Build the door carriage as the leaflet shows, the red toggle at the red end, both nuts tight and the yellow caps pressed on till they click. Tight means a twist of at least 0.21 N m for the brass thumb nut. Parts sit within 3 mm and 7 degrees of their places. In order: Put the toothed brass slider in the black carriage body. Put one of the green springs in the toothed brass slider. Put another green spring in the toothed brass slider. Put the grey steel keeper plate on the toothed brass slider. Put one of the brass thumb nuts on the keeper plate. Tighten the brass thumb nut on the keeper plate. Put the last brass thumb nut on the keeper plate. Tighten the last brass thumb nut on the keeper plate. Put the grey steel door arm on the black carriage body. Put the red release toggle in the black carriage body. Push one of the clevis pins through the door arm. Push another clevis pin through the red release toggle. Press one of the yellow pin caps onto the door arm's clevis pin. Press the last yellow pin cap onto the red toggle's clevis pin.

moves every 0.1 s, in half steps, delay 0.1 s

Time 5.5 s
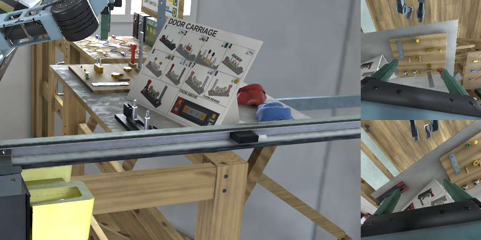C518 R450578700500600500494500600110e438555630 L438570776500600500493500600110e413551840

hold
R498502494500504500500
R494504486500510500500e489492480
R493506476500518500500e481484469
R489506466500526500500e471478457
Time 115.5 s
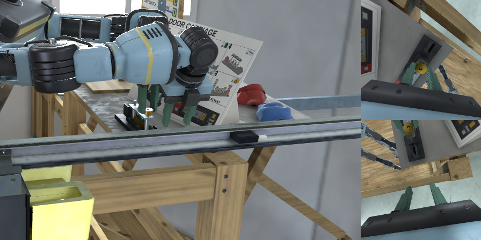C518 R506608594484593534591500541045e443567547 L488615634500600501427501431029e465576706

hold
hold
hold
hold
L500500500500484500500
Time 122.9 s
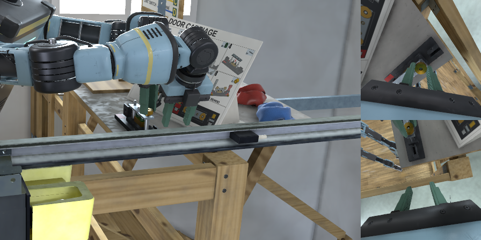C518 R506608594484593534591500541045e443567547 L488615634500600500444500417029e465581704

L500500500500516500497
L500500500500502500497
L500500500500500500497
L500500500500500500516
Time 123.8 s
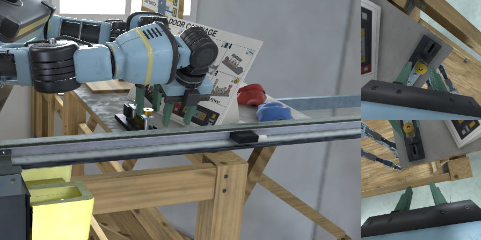C518 R506608594484593534591500541045e443567547 L488615634500600500427500431045e465580705

L500500500500438500500
L500500500500410500500
L500500500500400500500
L500500500500398500500
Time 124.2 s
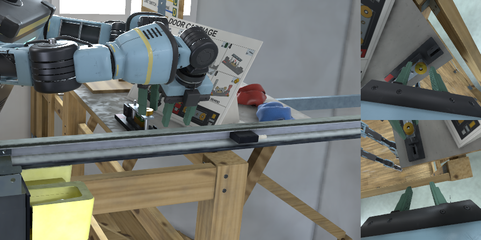C518 R506608594484593534591500541045e443567547 L488615634500600500459500409045e465581704

L500500500500400500500
L500500500500400500500
L500500500500400500500
L500500500501400498500
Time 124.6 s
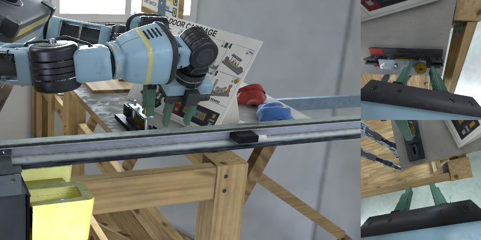C518 R506608594484593534591500541045e443567547 L487615634500600500532500405045e464584703

L498500499500400500500
L498500499500400500500
L500502500500400500500
L500500500500400500500
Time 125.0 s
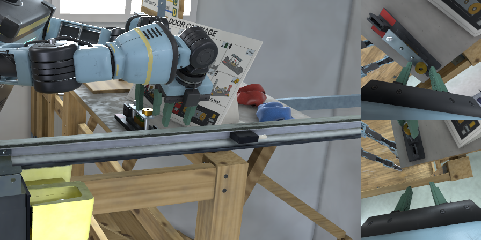C518 R506608594484593534591500541045e443567547 L487615634500600500588500452045e464587702

L499500502500400500500
L502500501500398500500
L500500500500400500500
L500500500500400500500
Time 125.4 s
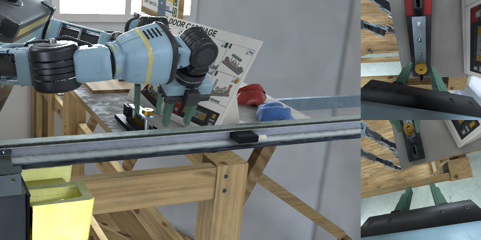C518 R506608594484593534591500541045e443567547 L487615634500600500594500534045e463591700

L500500500500428500500
hold
L500500500500494500500
hold
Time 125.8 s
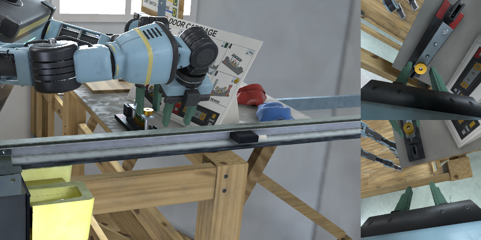C518 R506608594484593534591500541045e443567547 L487615634500600500573500569045e463591700

hold
L500500500500502500497
hold
hold
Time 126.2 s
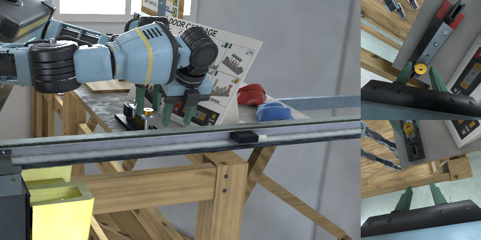C518 R506608594484593534591500541045e443567547 L487615634500600500573500569042e463591700

L500500500500500500497
hold
L500500500500500500497
hold
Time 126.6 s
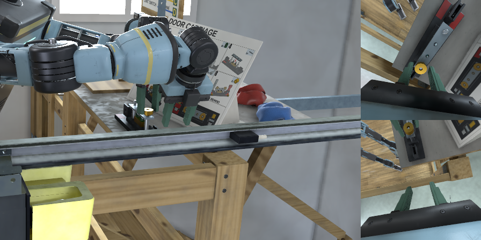C518 R506608594484593534591500541045e443567547 L487615634500600500573500569039e463591700

L500500500500500500497
hold
L500500500500500500497
hold
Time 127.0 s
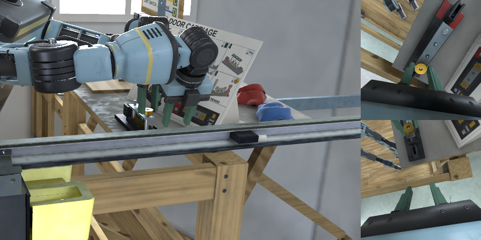C518 R506608594484593534591500541045e443567547 L487615634500600500573500569033e463591700

L500500500500500500497
hold
L500500500500500500497
L500500500500500500497
L500500500500500500497
L500500500500500500497
L500500500500500500497
L500500500500500500497
L500500500500500500497
L500500500500500500497
L500500500500500500497
L500500500500522500497
L500500500502556501497
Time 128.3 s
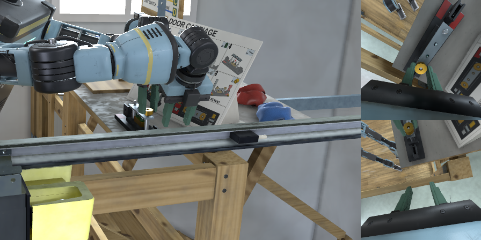C518 R506608594484593534591500541045e443567547 L487615634500600500577500564029e463591700

L500500500502576501500
L500500500500580500500
L500500500500580500500
L500500500500580500500
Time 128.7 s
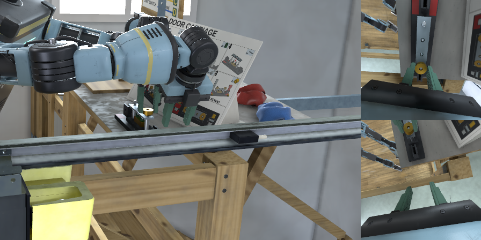C518 R506608594484593534591500541045e443567547 L487615634500600500598500519029e463589701

L500500500500580500497
L500500500500580500497
L500500500500580500497
L500502500499580502497
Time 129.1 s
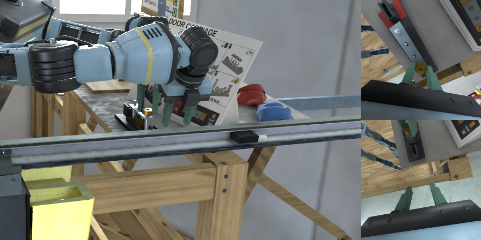C518 R506608594484593534591500541045e443567547 L487615634500600500589500454029e464587702

L500502500500580500497
L500500500500580500500
L500500500500580500500
L500500500500580500497
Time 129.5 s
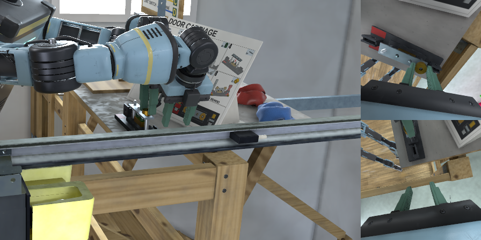C518 R506608594484593534591500541045e443567547 L487615634500600500554500416029e464586702

L500500500500580500497
L500500500500580500497
L500500500500580500497
L500500500500580500497
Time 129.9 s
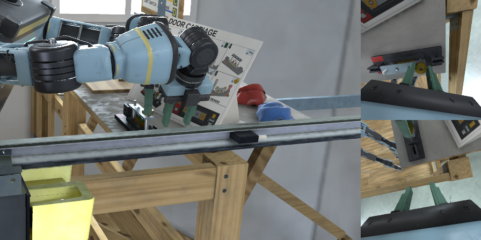C518 R506608594484593534591500541045e443567547 L487615634500600500490500401029e464584703

L500500500500580500497
L500500500500582500497
L500500500500580500497
L500500500500556500497
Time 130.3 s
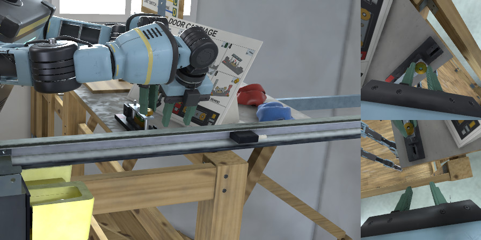C518 R506608594484593534591500541045e443567547 L488615634500600500441500419029e465583704

L500500500500524500497
L500500500500506500497
L500500500500500500497
L500500500500500500516
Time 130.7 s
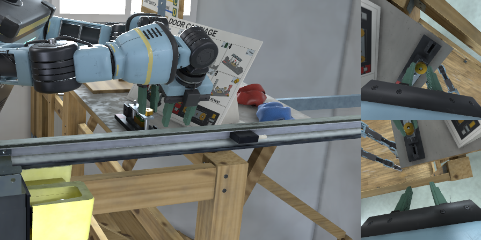C518 R506608594484593534591500541045e443567547 L488615634500600500427500431029e465583704

hold
hold
hold
hold
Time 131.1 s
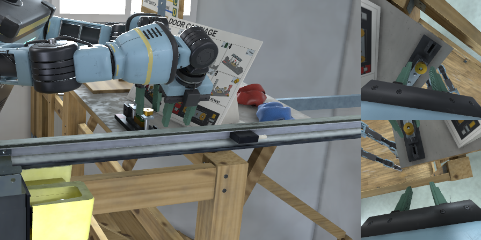C518 R506608594484593534591500541045e443567547 L488615634500600500427500431045e465583704

L500500500500488500500
L500500500500450500500
L500500500500416500500
L500500500500402500500
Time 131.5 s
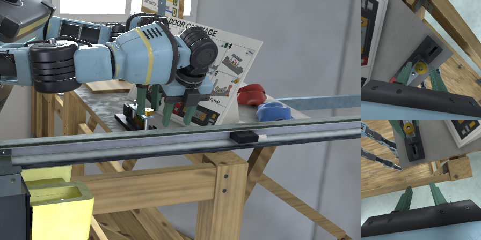C518 R506608594484593534591500541045e443567547 L488615634500600500454500411045e464584704

L500500500500400500500
L500500500500400500500
L500500500501398498500
L500500500501398498500
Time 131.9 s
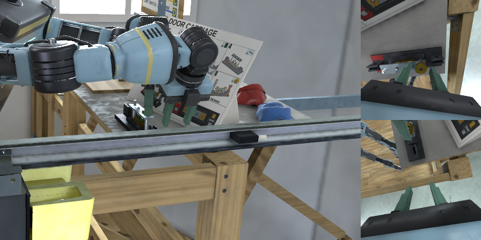C518 R506608594484593534591500541045e443567547 L487615634500600500517500402045e464586703

L501500498500400500500
L500502500500400500500
L500500500500400500500
L498500499500400500500
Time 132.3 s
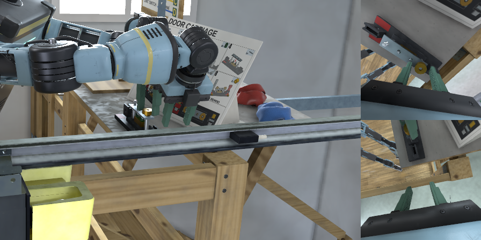C518 R506608594484593534591500541045e443567547 L487615634501600500580500440045e464589701

L500500500500400500500
L500500500500400500500
L499500502500400500500
L499500502500400500500
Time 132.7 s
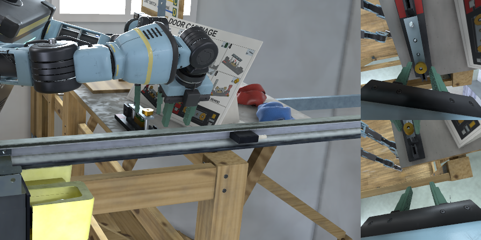C518 R506608594484593534591500541045e443567547 L487615634500600500599500510045e463591700

L500500500500400500500
L500500500500418500500
L500500500500458500500
L502500501500488500500
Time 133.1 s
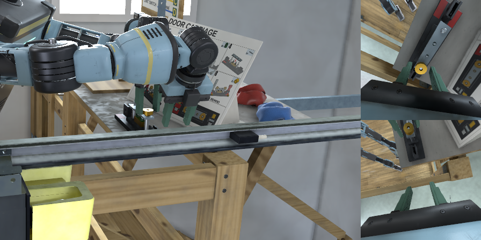C518 R506608594484593534591500541045e443567547 L487615634500600501574499568045e463591700

hold
L500500500
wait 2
L500500500500500500497
hold
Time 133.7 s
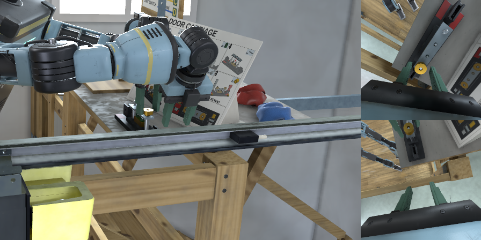C518 R506608594484593534591500541045e443567547 L487615634500600501573499569045e463591700

L500500500500500500497
hold
L500500500500500500497
hold
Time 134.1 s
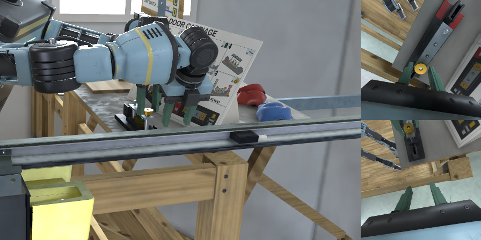C518 R506608594484593534591500541045e443567547 L487615634500600501573499569039e463591700

L500500500500500500497
hold
L500500500500500500497
hold
